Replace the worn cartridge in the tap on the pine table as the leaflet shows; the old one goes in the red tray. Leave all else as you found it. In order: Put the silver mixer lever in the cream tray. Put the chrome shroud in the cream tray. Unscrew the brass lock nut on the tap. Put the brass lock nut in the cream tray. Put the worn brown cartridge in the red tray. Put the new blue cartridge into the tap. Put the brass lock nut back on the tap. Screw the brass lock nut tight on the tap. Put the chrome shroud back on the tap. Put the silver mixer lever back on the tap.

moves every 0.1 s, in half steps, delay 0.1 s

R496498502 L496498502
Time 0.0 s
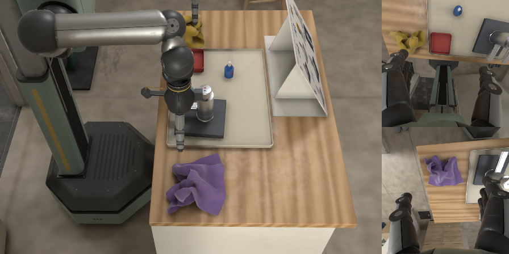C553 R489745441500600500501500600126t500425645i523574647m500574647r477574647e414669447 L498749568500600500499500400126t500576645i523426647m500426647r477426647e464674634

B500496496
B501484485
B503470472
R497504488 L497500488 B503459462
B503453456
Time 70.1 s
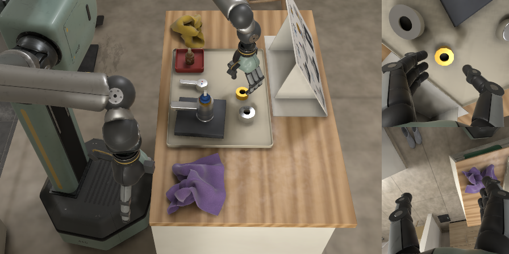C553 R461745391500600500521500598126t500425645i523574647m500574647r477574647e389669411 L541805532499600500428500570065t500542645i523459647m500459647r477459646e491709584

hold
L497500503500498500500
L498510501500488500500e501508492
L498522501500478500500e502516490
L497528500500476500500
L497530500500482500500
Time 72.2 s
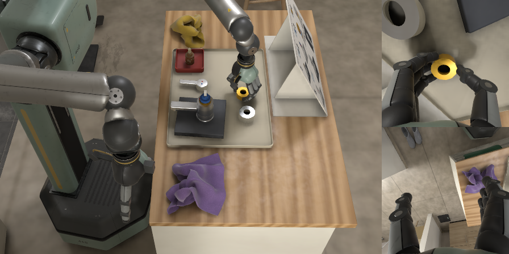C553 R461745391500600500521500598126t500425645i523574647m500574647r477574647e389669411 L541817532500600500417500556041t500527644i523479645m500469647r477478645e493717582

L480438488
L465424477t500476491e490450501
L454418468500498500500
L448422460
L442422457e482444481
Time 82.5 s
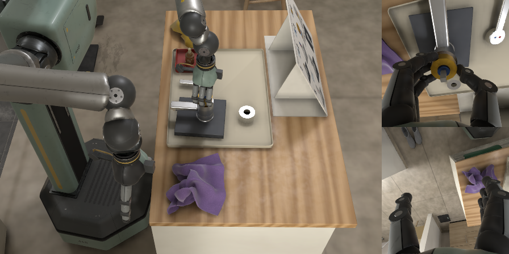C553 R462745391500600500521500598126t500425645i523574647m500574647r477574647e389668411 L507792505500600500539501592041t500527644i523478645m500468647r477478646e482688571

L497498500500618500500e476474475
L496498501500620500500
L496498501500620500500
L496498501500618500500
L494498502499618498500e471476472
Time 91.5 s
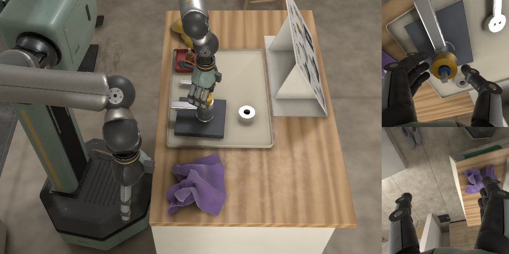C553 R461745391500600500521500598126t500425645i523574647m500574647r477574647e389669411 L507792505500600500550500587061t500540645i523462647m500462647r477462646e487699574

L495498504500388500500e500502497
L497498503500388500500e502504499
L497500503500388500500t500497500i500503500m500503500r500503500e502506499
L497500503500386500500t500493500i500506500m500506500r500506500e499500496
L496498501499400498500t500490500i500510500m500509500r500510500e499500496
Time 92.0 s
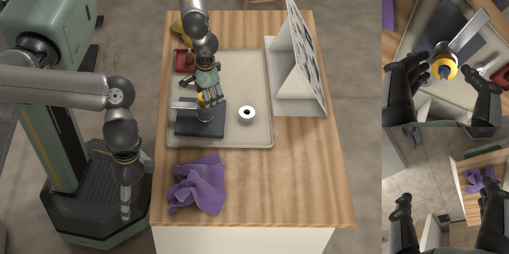C553 R461745391500600500521500598126t500425645i523574647m500574647r477574647e389669411 L506793505500600500440500580059t500539645i523463647m500463647r477463646e487699574

L497498500499446498500t500488500i500511500m500511500r500511500
L498498501500482500500t500498499i500501500m500501500r500501500
Lt500492498i500503499m500504499r500502499
Lt500483494i500506498m500509498r500505498
L498500504500516500500t500474490i500512496m500514496r500512497
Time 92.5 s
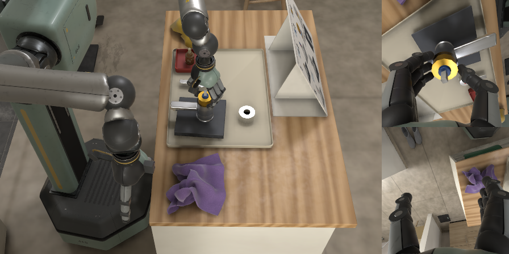C553 R461745391500600500521500598126t500425645i523574647m500574647r477574647e389669411 L506792505500600500416500554046t500531645i523471647m500468647r477471646e487699573

L500498503500560500500t500476491i500510497m500514497
L503498503500600500500t500475491i500510498m500520496r500510498e488474492
L501498502498618501500m500521495
L501496502500620500500e484468487
L500496500500620500500r500507499
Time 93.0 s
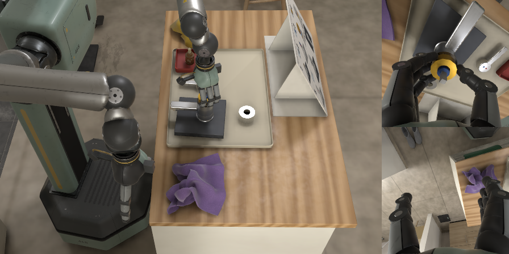C553 R461745391500600500521500598126t500425645i523574647m500574647r477574647e389669411 L506793505500600500463500593041t500527644i523478645m500468646r477478645e485695573

L500498500500618500500e480468483
L498496501500620500500
L497496500500620500500
L497498500500618500500e479472478
L497498500500620500500
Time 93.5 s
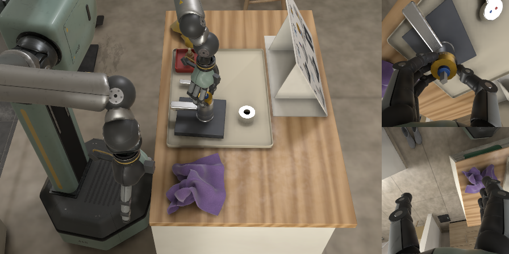C553 R462745391500600500521500598126t500425645i523574647m500574647r477574647e389669411 L507793505500600500576500565041t500527644i523479645m500469646r477479645e481687569

L496498501500618500500t500477492i500507498m500519496r500506498
L496498501500618500500e474476475
L496498501500620500500
L494498502500618500500
L494498502500616500500e483488480
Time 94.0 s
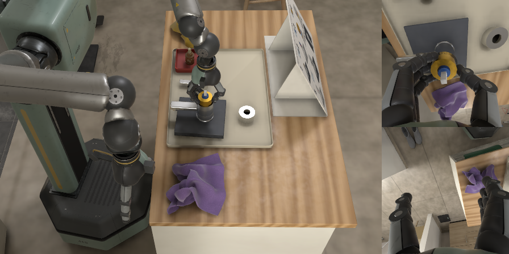C553 R461745391500600500521500598126t500425645i523574647m500574647r477574647e389669411 L507793504500600500592501460041t500527644i523479645m500469647r477479645e474679564

L494498502500608500500e495498491
L495498504500592500500e508508503
L495498504500570500500e516514510
L495498504500550500500e515514511
L497498505500536500500e512514508
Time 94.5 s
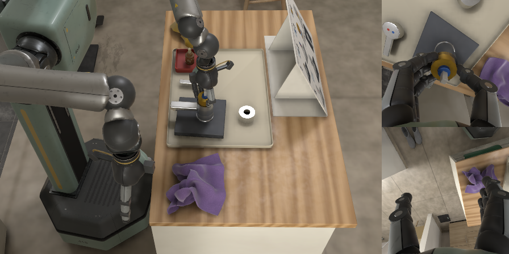C553 R461745391500600500521500598126t500425645i523574647m500574647r477574647e389668411 L506793504500600501531501405041t500528644i523479645m500469647r477479645e473678563

L497498505500532500500e511512507
L497498505500530500500e510512505
L497498505500530500500e510512505
L497498505500532500500t500478493e511514507
L497498505500532500500e511514507
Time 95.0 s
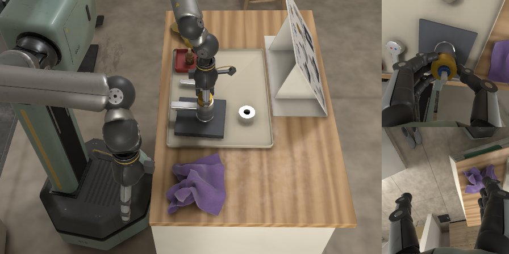C553 R461746391500600500521500598126t500425645i523574647m500574647r477574647e389669411 L506793504500600501504501400041t500528644i523478645m500469647r477479645e476681565

L497498505500530500500
L497498505500522500500e507510502
L497498505500514500500
L498498504500500500500m500518496r500504499
hold
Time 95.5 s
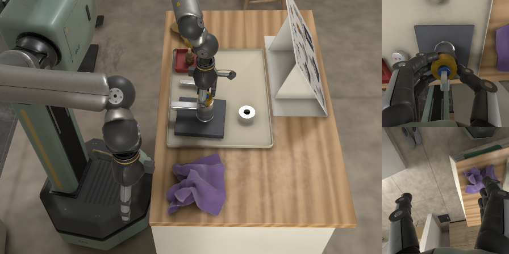C553 R461745391500600500521500598126t500425645i523574647m500574647r477574647e389669411 L506793504500600501482501402041t500528644i523478645m500469647r477479645e478683567

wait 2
L498498504
Lt500480494m500518496r500505498
Lt500490497i500503499m500509498r500502499
Lt500501500i500500501m500500501r500499500
Li500499500m500499500
Li500499500m500499500r500499500
Lt500500499r500499500
L497498503499500498500t500501500i500498500m500498500r500498500
Lt500505500i500493500m500495500r500493500
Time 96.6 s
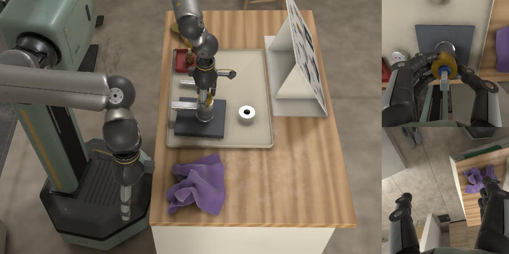C553 R461745391500600500521500598126t500425645i523574647m500574647r477574647e389669411 L506793504500600501484501401046t500530644i523477646m500467647r477477645e478683567

Lt500509500i500485500m500492500r500485501
Lt500513500i500484500m500490499r500483501
Lt500510501i500488501
Lm500496500
L498496501t500502500m500499500
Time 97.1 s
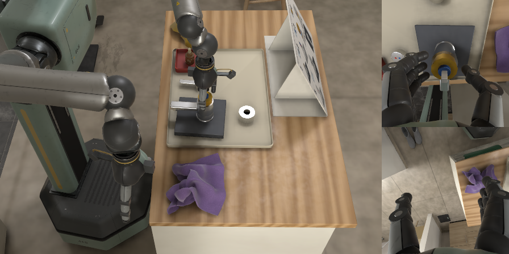C553 R461745391500600500521500598126t500425645i523574647m500574647r477574647e389669411 L506793504501600500484500401067t500541645i523460646m500457646r477461646e478683567

L497482503m500502500
L498462504m500503500
L498446501
L498436501t500502500i500498500m500500501r500498500
L507452502t500504500i500496500m500497500r500496500
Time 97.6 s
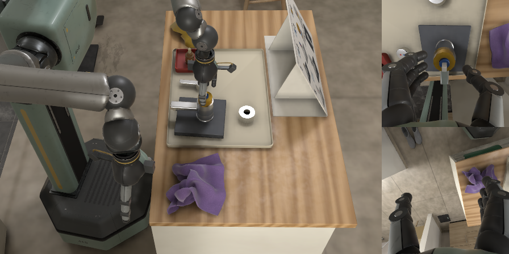C553 R461745391500600500521500598126t500425645i523574647m500574647r477574647e389669411 L506786504501600500484500401066t500542645i523459647m500458647r477459646e476679568

L518474503500502500500t500504500
L541500505500506500500
L565522508500508500500e520538480
L579538509500510500500e536564477
L586548508500512500500e540582473
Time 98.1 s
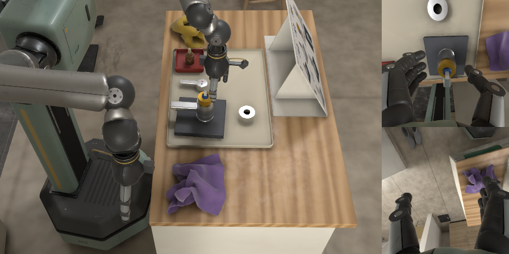C553 R461745391500600500521500598126t500425645i523574647m500574647r477574647e389669411 L517782505501600500479500402073t500546645i523456647m500455647r477456646e476680567

L583554505500514500500e533588464
L576556503499514498500e526592460
L565554505499512498500e518590459
L555552509500508497500e509584458
L536544506500504497500e502570462
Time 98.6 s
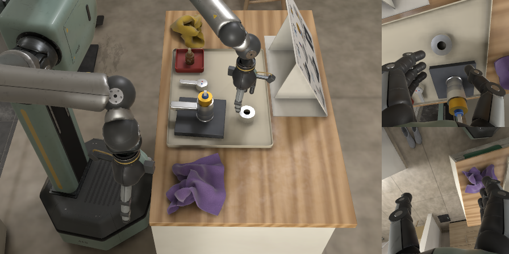C553 R461746391500600500521500598126t500425645i523574647m500574647r477574647e389669411 L538797506500600500468500405073t500546645i523456647m500455647r477456646e484703558

L517532501499502498500e499548474
L504518502
hold
hold
hold
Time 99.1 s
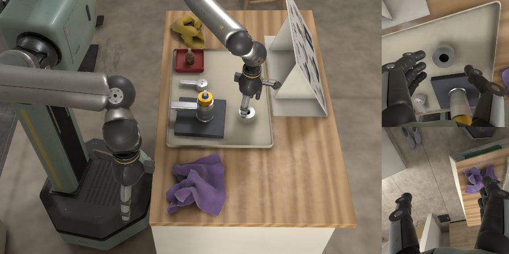C553 R461745391500600500521500598126t500425645i523574647m500574647r477574647e389669411 L542804506500600500466500406073t500546645i523456647m500455647r477456646e484713554

L498512504
L498528504
L495532504
L495530504
L498532504
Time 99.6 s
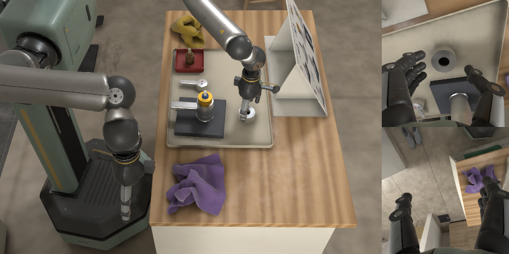C553 R461745391500600500521500598126t500425645i523574647m500574647r477574647e389669411 L542808506500600500466500406073t500546645i523456647m500455647r477456646e485715554

L498534504t500498500i500501500m500502500r500502500
L498526504t500494500i500505500m500505500r500506500
L497518503t500491500i500508500m500509500r500509500
Lt500489500i500511500m500511500r500511500
Lt500488500i500512500m500512500r500512500
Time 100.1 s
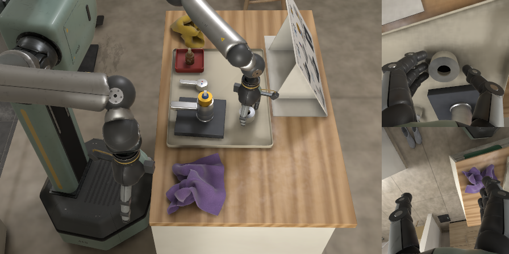C553 R461745391500600500521500598126t500425645i523574647m500574647r477574647e389669411 L543817506500600500466500406062t500541645i523461647m500461647r477461646e485721553

Lt500488500i500512500m500512500r500512500
Lt500499500i500512500m500500499r500512500
Lt500496499i500501499m500503499r500501500
Lt500485496i500503498m500510498r500502499
Lt500474492i500506497m500515497r500506497
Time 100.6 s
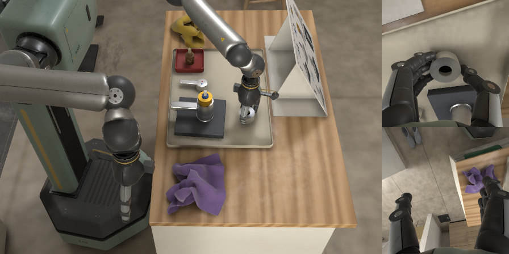C553 R461745391500600500521500598126t500425645i523574647m500574647r477574647e389669411 L543816506500600500466500406052t500535645i523473647m500466647r477473647e485721553

Lt500473491i500510497m500517497r500510497
Lt500473492i500511498m500521496r500513497
hold
L495498504t500475492
Li500511497
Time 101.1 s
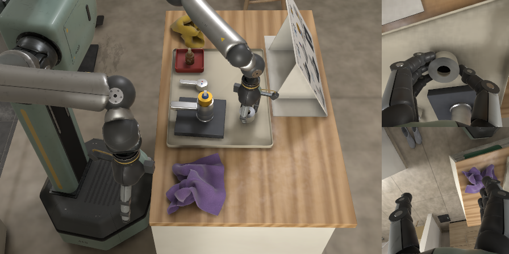C553 R461745391500600500521500598126t500425645i523574647m500574647r477574647e389669411 L543817506500600500466500406049t500531644i523474646m500465647r477473646e485721553

hold
hold
L495480504
L491458502500502500500
L480434501500504500500e499466508
L464418501500506500500e501452520
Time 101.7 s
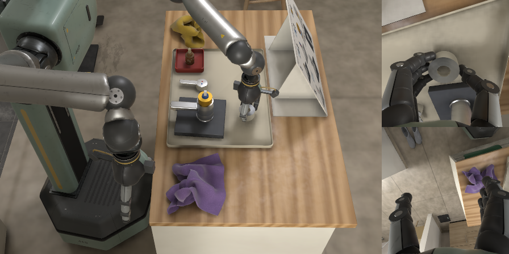C553 R462745391500600500521500598126t500425645i523574647m500574647r477574647e389669411 L542812506501600500466500406049t500531644i523474646m500465647r477473646e485717554

L450408500500508500500e499434530
L438408498501510502500e490424532
L428412498501512502500
L421416499501512502500
L421426499500510500500
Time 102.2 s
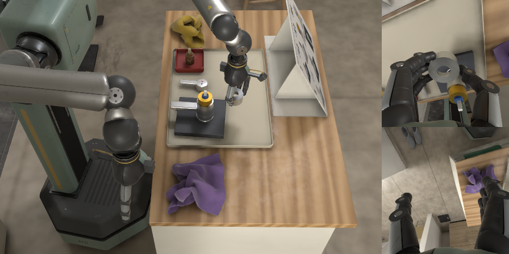C553 R461745391500600500521500598126t500425645i523574647m500574647r477574647e389669411 L528789505501600500458500409049t500531644i523474646m500465647r477473646e485698564

L421434499498510501500e481444527
L425452498500508503500e475446514
L432472500501506502500e480460507
L456504501501504502500e495490504
L477530501
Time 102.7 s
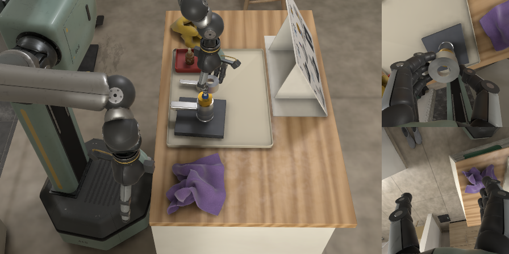C553 R461745391500600500521500598126t500425645i523574647m500574647r477574647e389669411 L510774504501600500451501413049t500531644i523474646m500465647r477473646e479683572

L491542502
L500538503
L500530503
L497518503
L497508503
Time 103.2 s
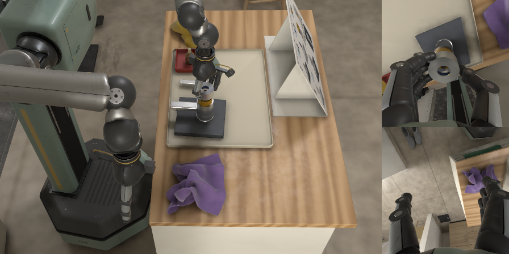C553 R462745391500600500521500598126t500425645i523574647m500574647r477574647e389669411 L506783504500600500450500414049t500531644i523474646m500465647r477473646e482688572

hold
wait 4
L498498501
hold
hold
L500500503
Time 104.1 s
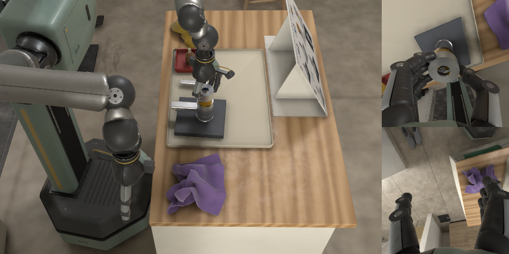C553 R461745391500600500521500598126t500425645i523574647m500574647r477574647e389669411 L506784504500600500450500414049t500531644i523474646m500465647r477473646e482688571

hold
hold
L498498507
L499500508
L499504508
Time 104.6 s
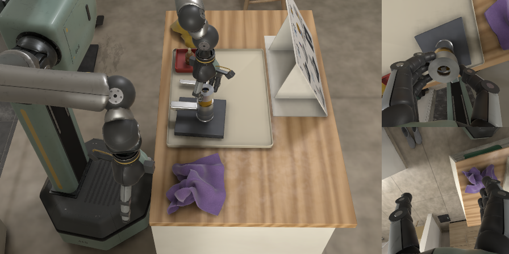C553 R461745391500600500521500598126t500425645i523574647m500574647r477574647e389669411 L506785504500600500450500414049t500531644i523474646m500465647r477473646e482689572

L498508504
L498510504
L498510504
L497510503
L497514503
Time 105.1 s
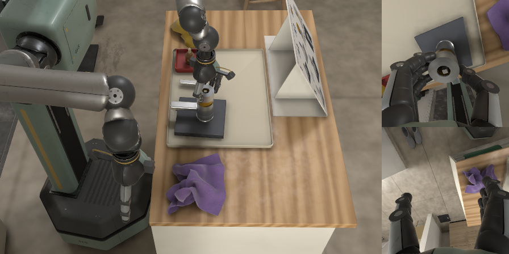C553 R461745391500600500521500598126t500425645i523574647m500574647r477574647e389669411 L506787505500600500450500414049t500531644i523474646m500465647r477473646e483690572

L500498503500500500500
L498496504t500476493i500512497m500523495
hold
hold
L497500503
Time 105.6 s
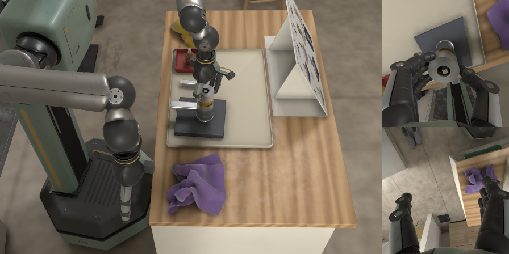C553 R461746391500600500521500598126t500425645i523574647m500574647r477574647e389669411 L506786505500600500450500413049t500531644i523474646m500465647r477473646e483690573

hold
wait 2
L496500501
hold
L496502501
hold
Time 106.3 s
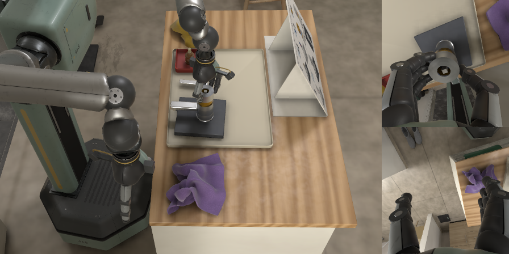C553 R461745391500600500521500598126t500425645i523574647m500574647r477574647e389669411 L506786505500600500450500413049t500531644i523474646m500465647r477473646e483690572

hold
L497498503
hold
L498498501
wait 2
L497502503
L497508503
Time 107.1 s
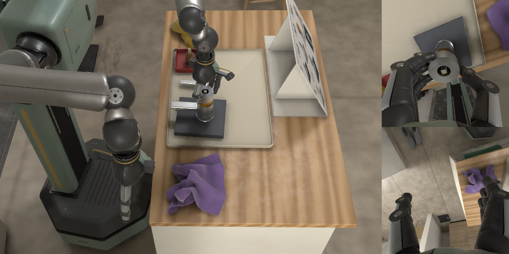C553 R461745391500600500521500598126t500425645i523574647m500574647r477574647e389669411 L506787504500600500450500413049t500532644i523475646m500465647r477473646e483690572

L497510503
L498510504
L498510504
L498510504
L498510504
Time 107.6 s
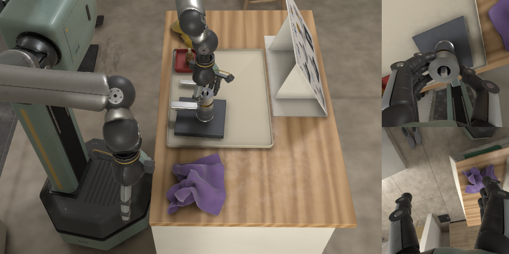C553 R461745391500600500521500598126t500425645i523574647m500574647r477574647e389669411 L506790504500600500450500414049t500532644i523475646m500465647r477473646e484691572

L500508503
L498506501
hold
L497502503
hold
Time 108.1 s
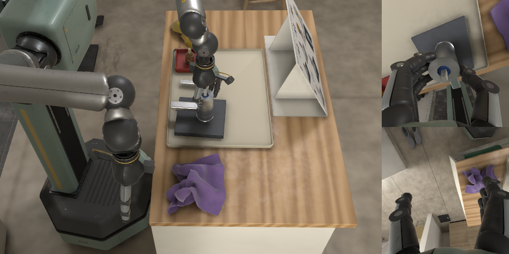C553 R461745391500600500521500598126t500425645i523574647m500574647r477574647e389669411 L506792504501600500450500413049t500532644i523475646m500465647r477474646e484693572

hold
L497498503
hold
hold
hold
L497498503500500500500
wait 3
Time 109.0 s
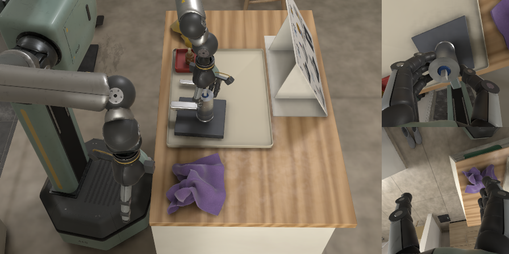C553 R461745391500600500521500598126t500425645i523574647m500574647r477574647e389669411 L506792504501600501450501414049t500532644i523475646m500465647r477474646e484692571

Lt500480495i500508498m500516497r500509498
L497500503t500493499i500503499m500506499r500503499
L497502503t500501500i500499500m500499500r500499500
L497504503
Lt500501500i500499500m500499500r500499500
Li500499500r500499500
Lt500503500i500497500m500497500r500497500
Lt500507500i500491500m500494500r500490500
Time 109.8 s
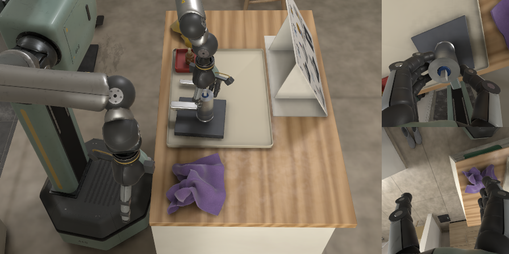C553 R461745391500600500521500598126t500425645i523574647m500574647r477574647e389669411 L506792504501600501450501414054t500534645i523472646m500463647r477471646e484693571

Lt500511500i500484500m500490500r500486500
Lt500512500i500483500m500490499r500486500
Lt500508500i500489500m500494499
Lm500498500
Li500499500m500501500
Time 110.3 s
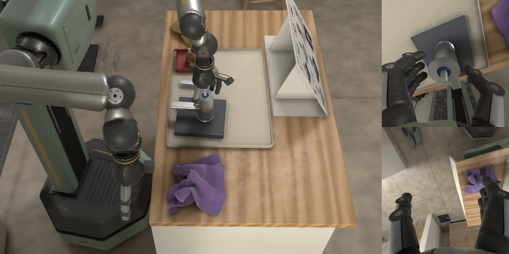C553 R461745391500600500521500598126t500425645i523574647m500574647r477574647e389669411 L506792504500600501450501414075t500545645i523456646m500453646r477457646e484693571

Lm500502500
Lm500502500
Lm500502500
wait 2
L498478501
L497458503
L497444503
L495442504t500498500i500502500m500502500r500502500
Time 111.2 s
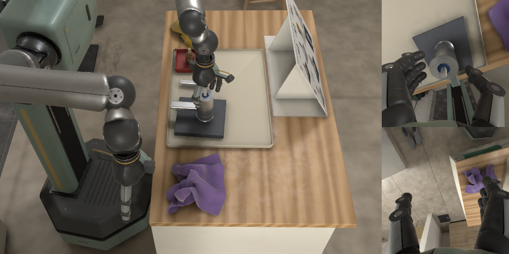C553 R462745391500600500521500598126t500425645i523574647m500574647r477574647e389669411 L506788504501600500450501413074t500546645i523455646m500455647r477455646e483690572

L496456514498502501500t500495500i500506500m500505500r500506500
L496480529m500505500
L496506554500504500500t500499500i500501500m500501500r500501500
L495528575500508500500t500494500i500503500m500503500r500503500
L494542586500512500500t500499500i500502500m500501500r500501500
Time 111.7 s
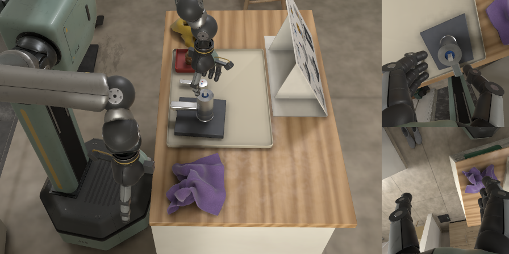C553 R461745391500600500521500598126t500425645i523574647m500574647r477574647e389669411 L505779508500600500449500414067t500543645i523459646m500459647r477460646e482685579

L490550590500514500500t500497500m500502500r500502500
L489556588500514500500t500499500r500500501
L490560587500512500500
L491558576500510500500
L495554562500508500500
